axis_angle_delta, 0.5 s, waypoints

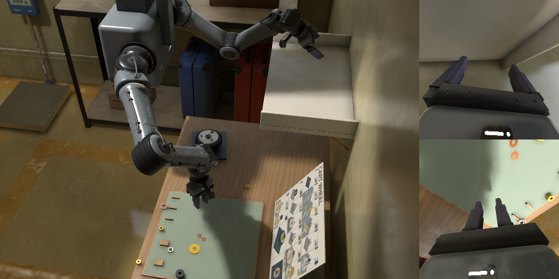R 277 -333 78, 0 0 -100, -65 -76 0, 30. L 662 243 462, 59 38 -71, -22 93 31, 94. Base. Camera 529 -1406 1459, -14 71 -69, 98 18 -2

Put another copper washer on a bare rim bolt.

right position: 0.8 -10.2 -2.0; rotation: 0.06 -0.01 1.00 8.6
left position: 0.0 0.0 0.0; rotation: 0.88 0.10 0.46 0.1
base: 0.0 0.0 0.0
